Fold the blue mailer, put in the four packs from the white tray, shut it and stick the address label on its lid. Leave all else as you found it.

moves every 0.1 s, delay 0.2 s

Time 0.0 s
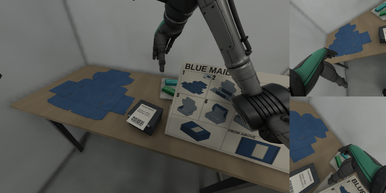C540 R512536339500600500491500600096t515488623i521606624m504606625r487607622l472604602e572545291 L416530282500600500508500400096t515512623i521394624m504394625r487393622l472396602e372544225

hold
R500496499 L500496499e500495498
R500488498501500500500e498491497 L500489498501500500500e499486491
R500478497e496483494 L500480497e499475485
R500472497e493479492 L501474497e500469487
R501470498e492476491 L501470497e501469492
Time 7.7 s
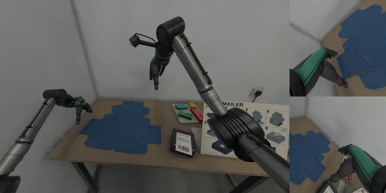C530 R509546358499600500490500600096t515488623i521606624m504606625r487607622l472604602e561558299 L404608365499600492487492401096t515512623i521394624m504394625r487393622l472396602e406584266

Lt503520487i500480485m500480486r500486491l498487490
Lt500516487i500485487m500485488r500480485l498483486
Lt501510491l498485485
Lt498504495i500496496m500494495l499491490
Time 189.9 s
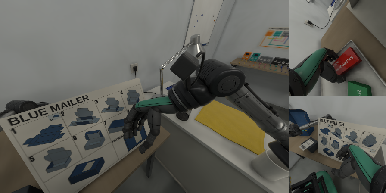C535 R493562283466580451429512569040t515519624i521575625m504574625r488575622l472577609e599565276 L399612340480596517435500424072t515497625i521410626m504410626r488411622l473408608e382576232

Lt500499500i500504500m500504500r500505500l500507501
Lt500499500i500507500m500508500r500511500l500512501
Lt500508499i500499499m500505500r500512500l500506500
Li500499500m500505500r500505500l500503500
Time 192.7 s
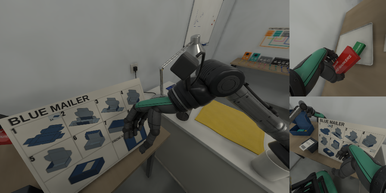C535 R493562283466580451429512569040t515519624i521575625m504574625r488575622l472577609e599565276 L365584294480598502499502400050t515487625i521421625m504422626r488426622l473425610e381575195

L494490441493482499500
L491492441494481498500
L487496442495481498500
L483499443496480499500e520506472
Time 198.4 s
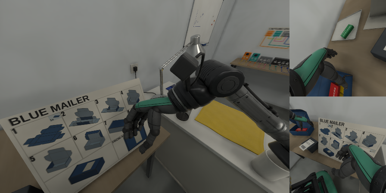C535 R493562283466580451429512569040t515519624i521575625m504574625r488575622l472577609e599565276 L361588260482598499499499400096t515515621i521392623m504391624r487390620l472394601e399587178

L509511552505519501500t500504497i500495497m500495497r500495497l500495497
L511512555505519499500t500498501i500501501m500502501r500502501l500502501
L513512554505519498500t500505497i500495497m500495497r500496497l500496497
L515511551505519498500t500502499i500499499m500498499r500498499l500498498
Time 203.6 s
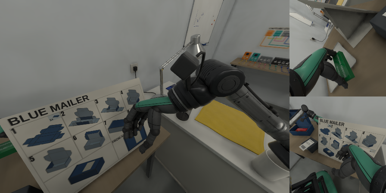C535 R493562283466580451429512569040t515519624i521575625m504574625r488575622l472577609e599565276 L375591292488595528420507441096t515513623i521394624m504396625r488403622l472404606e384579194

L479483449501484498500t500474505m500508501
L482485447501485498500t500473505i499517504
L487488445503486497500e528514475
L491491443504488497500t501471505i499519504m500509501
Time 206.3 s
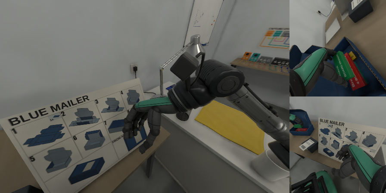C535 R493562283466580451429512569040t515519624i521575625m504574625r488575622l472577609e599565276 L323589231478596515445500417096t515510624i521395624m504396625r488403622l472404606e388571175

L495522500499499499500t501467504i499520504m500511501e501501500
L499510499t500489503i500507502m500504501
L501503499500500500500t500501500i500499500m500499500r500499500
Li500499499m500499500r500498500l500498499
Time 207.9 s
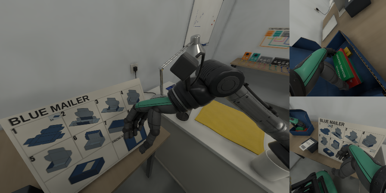C535 R493562283466580451429512569040t515519624i521575625m504574625r488575622l472577609e599565276 L320601230481597513445500416096t516517621i521389621m504388623r488389619l473394601e388571176

L514471495502499503500l499498498
L520477478502493503500l500498498
L522488460502486501500l500498498
L518495448501481498500
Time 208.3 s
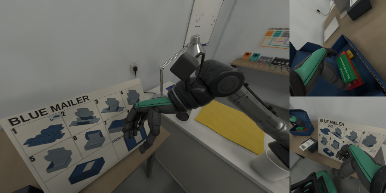C535 R493562283466580451429513569040t515519624i521575625m504574625r488575622l472577609e599565276 L323591229478597514446500416096t516517621i521390621m504388623r488389619l472394601e392573172

L510496446499480495500e527503476
L495493447498481492500l499498499
L482491449497482490500
L474491449499483490500
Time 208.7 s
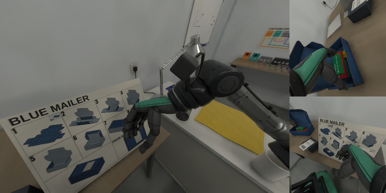C535 R493562283466580451429512569040t515519624i521575625m504574625r488575622l472577609e599565276 L329589209478597509469501405096t516517621i521389621m504388623r488389619l473394601e402575163

L472493448500482492500l499497498
L468498453501481495500
L464502462499480497500
L456509474497480497500
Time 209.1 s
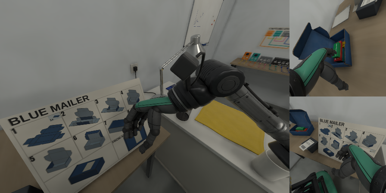C535 R493562283466580451429512569040t515519624i521575625m504574625r488575622l472577609e599565276 L320586188489599504494504400096t516517621i521390621m504388623r488389619l472391599e397566162

L454512483496482498500
L467510492497489499500
hold
hold
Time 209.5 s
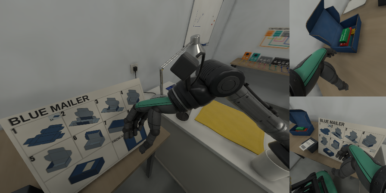C535 R493562283466580451429512569040t515519624i521575625m504574625r488575622l472577609e599565276 L304589177493600500520501402096t516517621i521390621m504388623r488389619l472390599e388557168

hold
hold
R500499500 L499501501
R500496499e499498499 Le501498498
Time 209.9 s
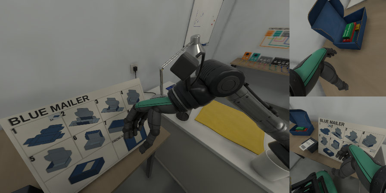C535 R493562283466580451429512569040t515519624i521575625m504574625r488575622l472577609e599565276 L302590177492600499521501402096t516517621i521390621m504388623r488389619l472390599e388557169

R500492499501500500500e498495498 L500501500e502496497
R500488499e497490496 Le502495496
R500485499e498487494 Le502494496
R500483500e498483493 Le503492496
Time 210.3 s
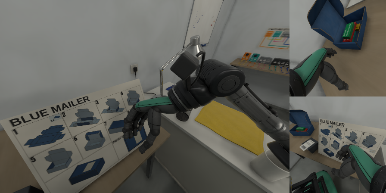C535 R493562284466580451429512569040t515519624i521575625m504574625r488575622l472577609e598566277 L302592178492600499521500402096t516517621i521390621m504388623r488389619l472390599e388558169

R500481500e499481492 Le503490495
R500480500e499479492 Le503489496
R500478500e498478492 Le503488496
R500478500e498478492 Le502487496
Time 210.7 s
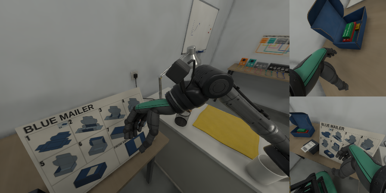C532 R493564289466580451429512569040t515519624i521575625m504574625r488575622l472577609e597568279 L302602183492600499521500402096t516517621i521390621m504388623r488389619l472390599e389564172

R500478500e498478492 Le502487497
R501480500e499479493 Le502487498
R501481501e499480493 Le502487498
R500484501e498483495 Le501488499
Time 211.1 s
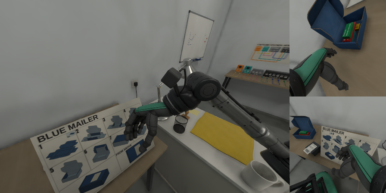C529 R492566294466580451429512569040t515519624i521575625m504574625r488575622l472577609e595570281 L301613188492600499521500402096t516517621i521390621m504388623r488389619l472390599e389570176

R500485501e498486496 L500499500e501490499
R500489500e498490497 L500499500e501493500
R500492500e498494498 Le501495500
R500495500e498497499
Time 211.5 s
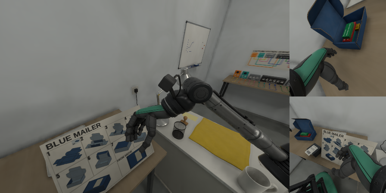C528 R492568298466580451429512569040t515519624i521575625m504574625r488575622l472577609e594572283 L301621191492600499521500402096t516517621i521390621m504388623r488389619l472390599e389574179

Re498500500
R500499500
hold
hold
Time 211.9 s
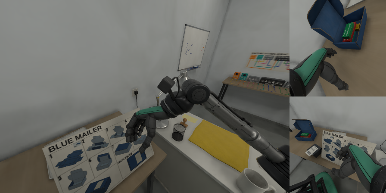C527 R492569299466580451429512569040t515519624i521575625m504574625r488575622l472577609e594574284 L301623192492600499521500402096t516517621i521390621m504388623r488389619l472390599e389575180

hold
L500499501
L501499502 B500501501
L502499504 B500501502
L502500506500501500500 B500502504
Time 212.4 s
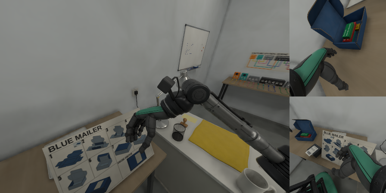C527 R492569299466580451429512569040t515519624i521575625m504574625r488575622l472577609e594574284 L301623193492600499521500402096t516517621i521390621m504388623r488389619l472390599e389575180

L502500508 B499503505
L503499510500501500500 B499505506
L503500511500501500500 B499505507
L504500513500502500500 B499506508
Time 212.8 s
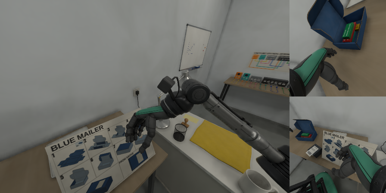C527 R492569299466580451429512569040t515519624i521575625m504574625r488575622l472577609e594574284 L302623196492600499520500402096t516517621i521390621m504388623r488389619l472390599e390577180

L506500516500502500500 B498506510
L507499518500503500500 B498507511
L507500518 B499508512
L508499520501503500500 B499509513
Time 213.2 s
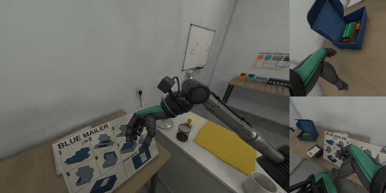C527 R492569299466580451429512569040t515519624i521575625m504574625r488575622l472577609e594574284 L304623202492600498517500401096t516517621i521390621m504388623r488389619l472390599e392579180

L508500523501503500500 B498509515
L509500524501503500500 B497510516
L511499525500503500500 B498511516
L512499526500504500500 B498512517
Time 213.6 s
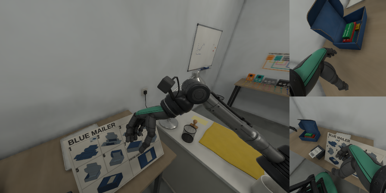C527 R492569299466580451429512569040t515519624i521575625m504574625r488575622l472577609e594574283 L307623210492600499513500401096t516517621i521390621m504388623r488389619l472390599e394583180

L512501528500504499500 B497512519
R500500501499500500500 L513500530501504499500 B497512520
L514499530501504500500 B497513520
L516499531500504500500 B497514521
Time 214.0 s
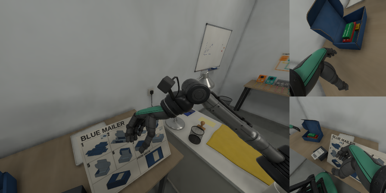C527 R492569299466580451429512569040t515519624i521575625m504574625r488575622l472577609e594574284 L312623222492600499508500400096t516517621i521390621m504388623r488389619l472390599e396586181

L517500532500504500500 B497515522
L518501532501505499500 B497514523
L519500534501505499500 B497515523
L520499535500505500500 B496516524
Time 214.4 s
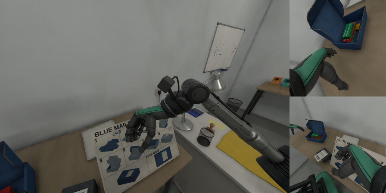C527 R492569299466580451429512569040t515519624i521575625m504574625r488575622l472577609e594574284 L319623235492600500502500400096t516517621i521390621m504388623r488389619l472390599e397589182

L521499535500505500500 B497516525
L521500534500505500500 B496516525
L523500535501505500500 B497517525
L525499536501505500500e499502504 B496518526
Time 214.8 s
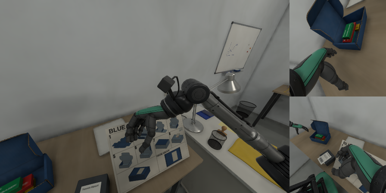C527 R492569299466580451429512569040t515519624i521575625m504574625r488575622l472577609e594574284 L327623249492600500495500400096t516517621i521390621m504388623r488389619l472390599e398591185

L525500535501506499500 B496517527
L526500535500506499500 B496517527
L527499535500505500500 B496517527
L528499535500505500500 B496518527
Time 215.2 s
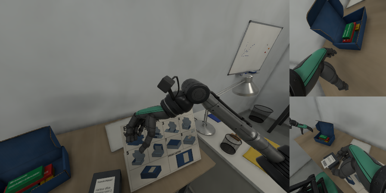C527 R492569299466580451429512569040t515519624i521575625m504574625r488575622l472577609e594574284 L337623263492600501487500401096t516517621i521390621m504388623r488389619l472390599e397592187

L528499535501506500500 B496518527
L529500534501506500500 B496518527
L530500534501505500500 B496517527
L531499533500505500500 B496518527
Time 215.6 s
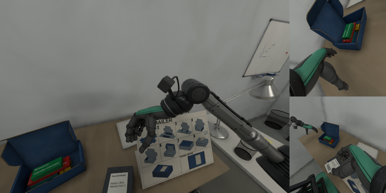C527 R492569299466580451429513569040t515519624i521575625m504574625r488575622l472577609e594574284 L348623277492600502480500402096t516517621i521390621m504388623r488389619l472390599e396593190

L532498532500506499500 B496518527
L532500531500506499500 B496518527
L531500530501505500500 B496517527
L532499529501505500500 B497517527
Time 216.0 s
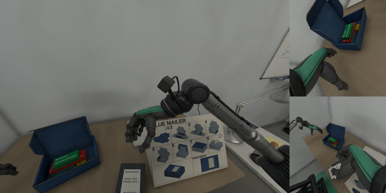C527 R492569299466580451429512569040t515519624i521575625m504574625r488575622l472577609e594574284 L361623290493600502473499404096t516517621i521390621m504388623r488389619l472390599e393593195

L533499528501505500500 B496517526
L533499528501505500500 B496517526
L532500527501505500500 B496516525
L531499525500505499500 B497516525
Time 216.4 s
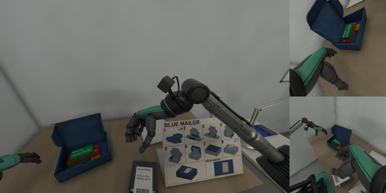C527 R492569299466580451429513569040t515519624i521575625m504574625r488575622l472577609e594574283 L374623302492600503466500406096t516517621i521390621m504388623r488389619l472390599e391593201

L532500524500505499500 B497516524
L531500523500505500500 B497516524
L530500521501505500500 B497514523
L530499520501505500500 B497514522
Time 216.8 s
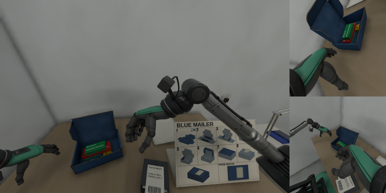C527 R492569299466580451429512569040t515519624i521575625m504574625r488575622l472577609e594574284 L386623312493600503460500409096t516517621i521390621m504388623r488389619l472390599e388593209

L529499519501504500500 B497514521
L528499518500504500500 B497514520
L526500517500504499500 B497513519
L526500516501504499500 B497512519
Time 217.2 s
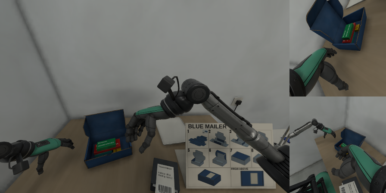C527 R492569299466580451429512569040t515519624i521575625m504574625r488575622l472577609e594574284 L398623320493600503454500411096t516517621i521390621m504388623r488389619l472390599e388593217

L526499515501503500500 B497511518
L524499513501503500500 B498511517
L523499512500503500500 B498510515
L521500512500503499500 B498509514
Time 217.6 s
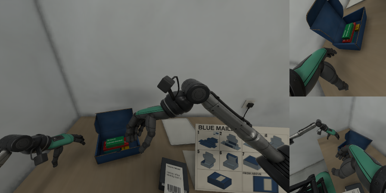C527 R492569299466580451429512569040t515519624i521575625m504574625r488575622l472577609e594574284 L408623326493600504450500414096t516517621i521390621m504388623r488389619l472390599e389594224

L519500511500503500500 B498509513
L518499509501503500500 B499509513
L516499508 B499507512
L514499507500502500500 B498506510
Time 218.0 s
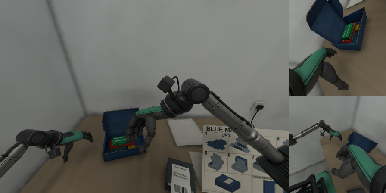C527 R492569299466580451429512569040t515519624i521575625m504574625r488575622l472577609e594574284 L415623331493600504446500416096t516517621i521390621m504388623r488389619l472390599e391596230

L514499506500502500500 B498506508
L512499505 B499505507
L509500504 B500504506
L507500504500501500500 B500503505
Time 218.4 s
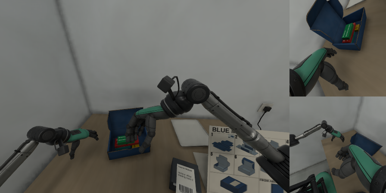C527 R492569299466580451429512569040t515519624i521575625m504574625r488575622l472577609e594574284 L421623333494600505444500417096t516517621i521390621m504388623r488389619l472390599e393597234

L506500503 B499503504
hold
L502499500 B500501501
L501499500
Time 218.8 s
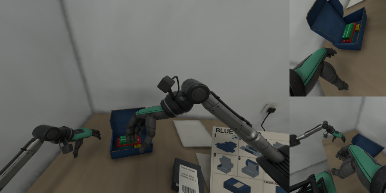C527 R492569299466580451429513569040t515519624i521575625m504574625r488575622l472577609e594574283 L423623334494600505443500417096t516517621i521390621m504388623r488389619l472390599e394597235

hold
hold
hold
hold
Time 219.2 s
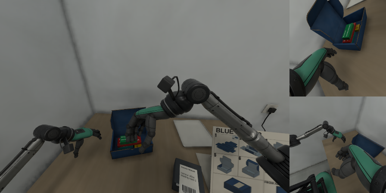C527 R492569299466580451429512569040t515519624i521575625m504574625r488575622l472577609e594574283 L423623335494600505444500417096t516517621i521390621m504388623r488389619l472390599e394597235

R499500519505505496500m500501500l500501500 L497502522498505498500t499502499i500498499m500498499r500498499l500499499
R498502540509510493500t500498500i500501500m500502500r500501500 L494505544496511495500t499503498i500497498m500498498r500497498l500498498
R497503554511513491500 L492505557495514494500t500504498i500496498m500497498r500496498l500497498
R497505553511513490500i500502500r500502500l500502500 L492506555495513494500t500502499i500498499
